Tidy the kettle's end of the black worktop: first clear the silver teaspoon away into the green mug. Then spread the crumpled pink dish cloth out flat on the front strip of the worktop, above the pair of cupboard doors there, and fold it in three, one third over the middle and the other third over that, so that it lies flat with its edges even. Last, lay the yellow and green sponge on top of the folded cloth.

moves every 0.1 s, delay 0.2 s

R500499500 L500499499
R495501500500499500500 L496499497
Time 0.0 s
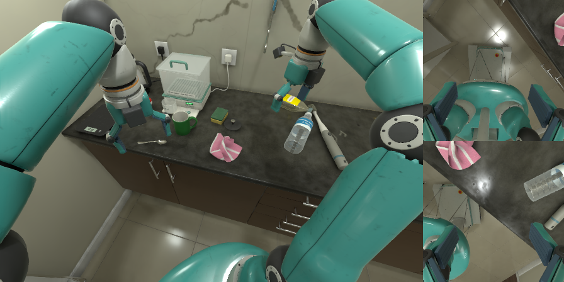C550 R559574353500600500588500548096e564532283 L461572316500600500587500549096e449536249

R488503501501497500492 L490499493
R476507503502494500500 L480498486
R463512505503491500491 L469498478
R454516506503489500500 L463498473
R451517507503489501493 L461499471
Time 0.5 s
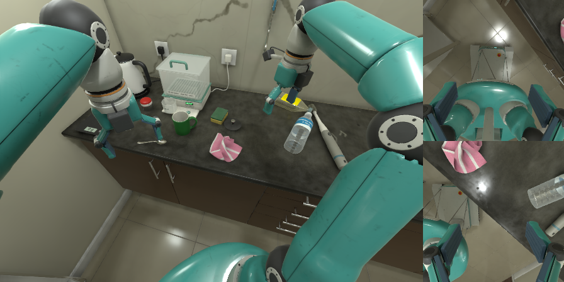C550 R548578355500600503583498556083e562532284 L452572310500600500587500549096e443533241

R451517508503489501500 L461499472
R452518507503488501493 L460498472
R451518507504488501500 L461498472
R451517507504488501493 L462498473
R451517507503488501500 L469498478
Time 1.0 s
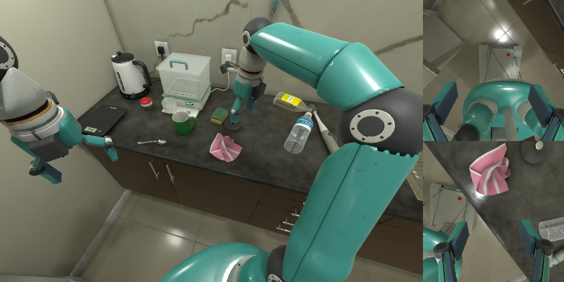C550 R521588359499600508569495573071e554533290 L430572295501600501587499549096e433530224

R451518508503488501493 L479499485
R452518508504488501500 L489499492
R452517508504488501493
R451516507503489501500 L500499499
R451517507503489501493
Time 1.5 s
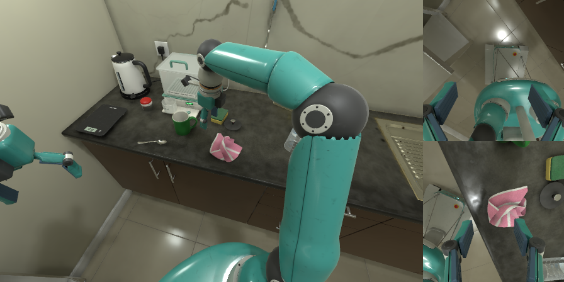C550 R493598364496599514550490586054e540537299 L420572288501600500587499548096e430529218

R451518508504488501500
R451517507504488501494
R451517507504488501500
R451517508504488501493
R451517508504488501500
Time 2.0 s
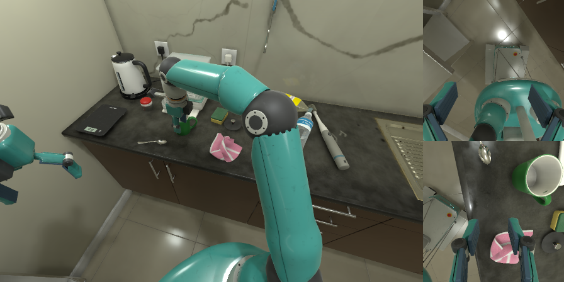C550 R466609368492598518530485594042e522547307 L420572288500600500587500549096e430529218

R452517508503489501494
R452517507503489501500
R453518508504489501497
R461521507504491501500
R473525507502494500500
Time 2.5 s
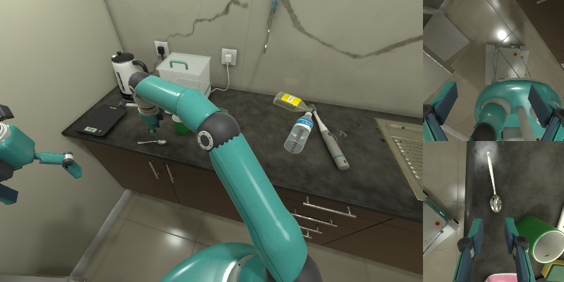C550 R436620373486597522507479598028e500565311 L420572288500600500587500549096e430529218

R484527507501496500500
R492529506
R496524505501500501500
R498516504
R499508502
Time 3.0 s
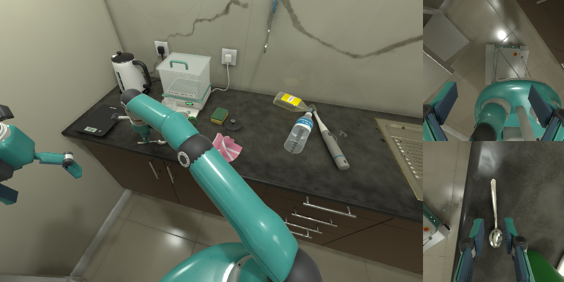C550 R430635376485596522502478597028e491581313 L420572288500600500587500549096e430529218

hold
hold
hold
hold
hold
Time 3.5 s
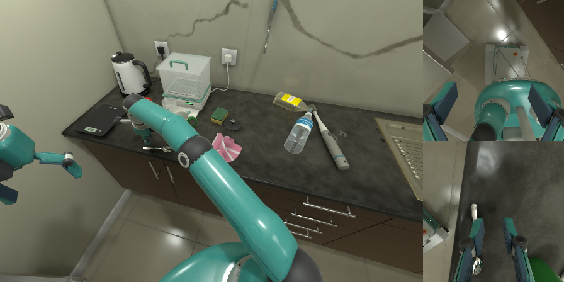C550 R429637376485596523502477597028e491582314 L420572288500600500587500549096e430529218

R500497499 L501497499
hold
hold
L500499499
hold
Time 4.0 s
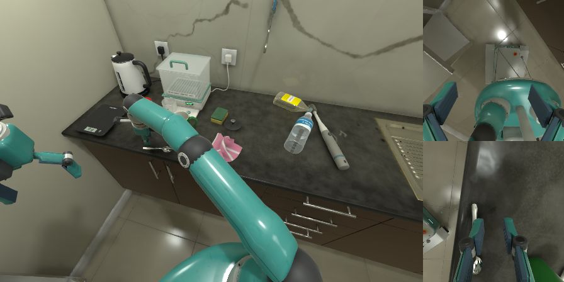C550 R429637376485596523502477597028e491582314 L420572288500600500587500549096e430529218

hold
R503499497499501499500
R506499494498503497500
R510500489496505494500
R514501484495508492500
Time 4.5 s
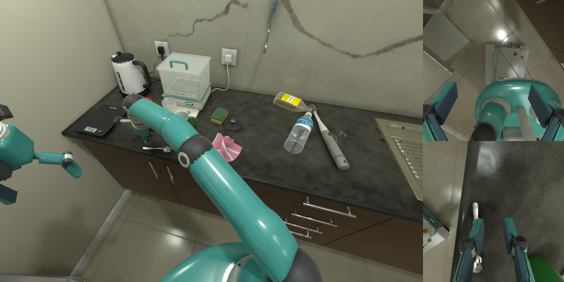C550 R431637374489597521505480598028e491581314 L420572287500600500587500549096e430529218

R514502485495508492500
R511501488496506494500
R506500492497503496500
hold
R501499499
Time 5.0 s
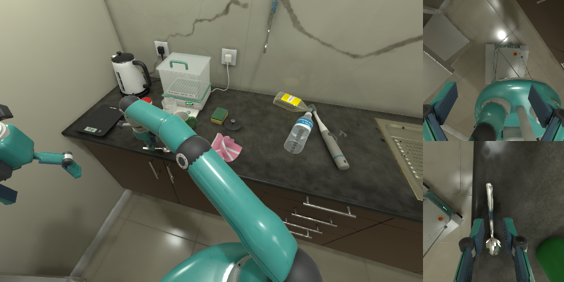C550 R436638368501599514513486598028e489581312 L420572287500600500587500549096e430529218

hold
hold
R500500500500501500500
R500502501
R500504501
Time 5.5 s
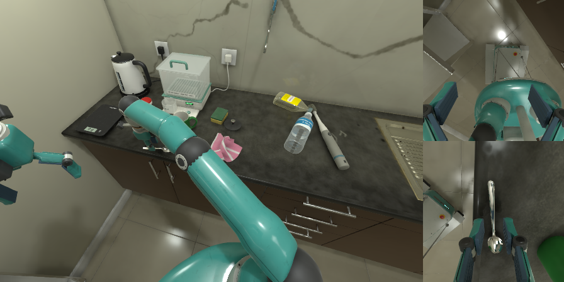C550 R436638368502599514514486598028e489582312 L420572287500600500587500549096e430529218

R499504501
R499504501
R500504500
R500504500
R500504500
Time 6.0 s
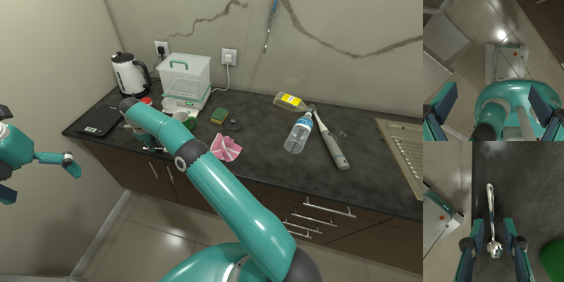C550 R436642369502599514513486598028e488584313 L420572287500600500587500549096e430529218

R500504500
R500504500
R501504499
R501504499
R500505499500500499500
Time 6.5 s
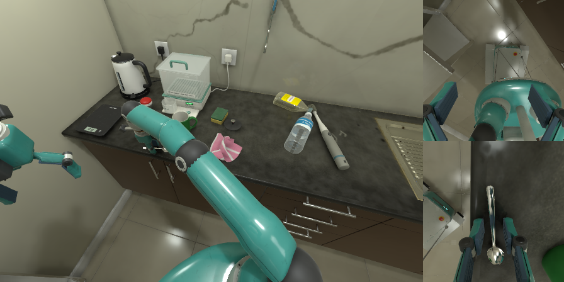C550 R436644369502599514514486598028e489584313 L420572287500600500587500549096e430529218

R500499500500500500500
R500498500500500500500
hold
hold
hold
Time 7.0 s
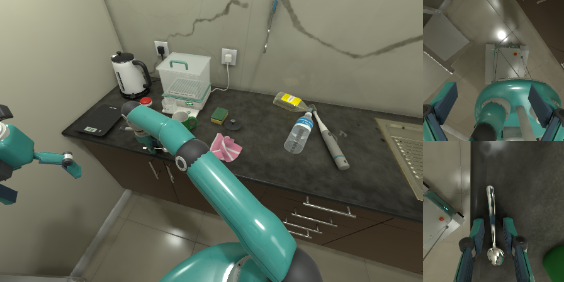C550 R436644369502599514514486598028e489585313 L420572287500600500587500549096e430529218

hold
R500500500500500500478
R501501500
hold
hold
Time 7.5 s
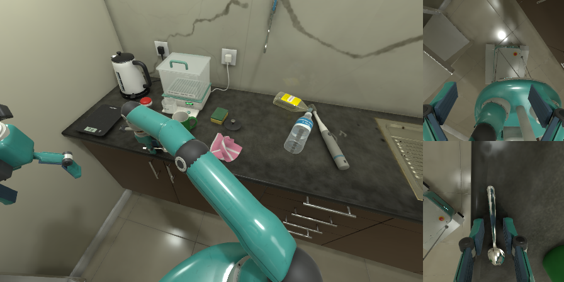C549 R436644369502599514514486598020e489585313 L420572288500600500587500549096e430529218

R500501501
hold
hold
hold
R500495500
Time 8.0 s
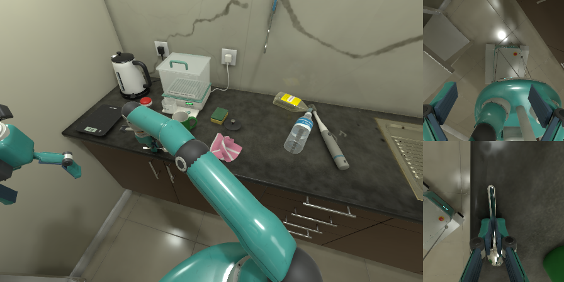C550 R436645369502599514514486598006e488585313 L420572288500600500587500549096e430529218

R500489500
R502482502501503503500
R505478505502507506500
R508477509503511508500
R508479511504513510500
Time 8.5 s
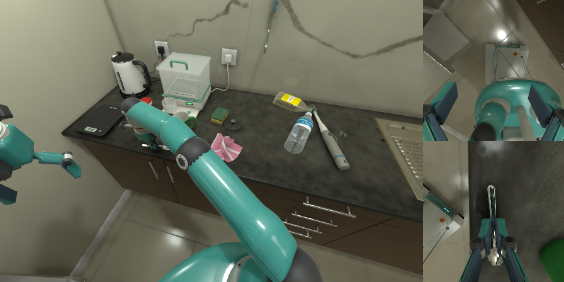C550 R437637371497599516522485596006e491580314 L420572288500600500587500549096e430529218

R508480512504513512500
R509480512504513512500
R509479512504514512500
R509479512504514511500
R509480512504513511500
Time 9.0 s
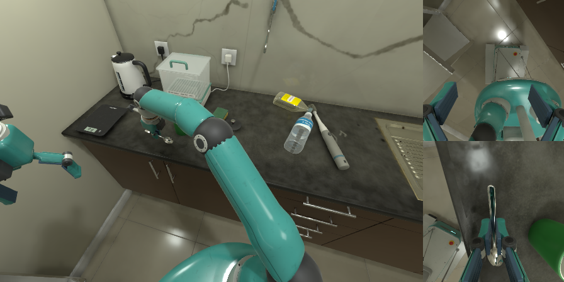C550 R441628377482595525547485587006e504564314 L420572287500600500587500549096e430529218

R509480512504513512500
R510480512504513512500
R510480512504513511500
R509480513504514511500
R509480513504514511500
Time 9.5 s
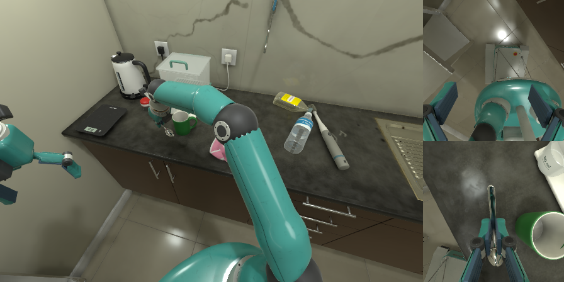C550 R447617384470587539570492571006e515555312 L420572287500600500587500549096e430529218

R511483514506514509500
R512485515508514507500
R513487516510513506500
R514489516511514505500
R514489516511514504500
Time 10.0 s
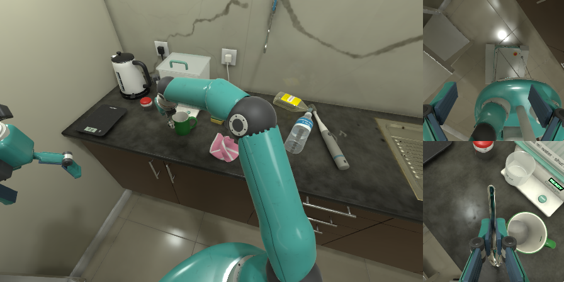C550 R454609394470574560588497547006e521550310 L420572287500600500587500549096e430529218

R513489516511514504500
R513489516511515505500
R514489516511515505500
R514489516511514504500
R513489515510513504500
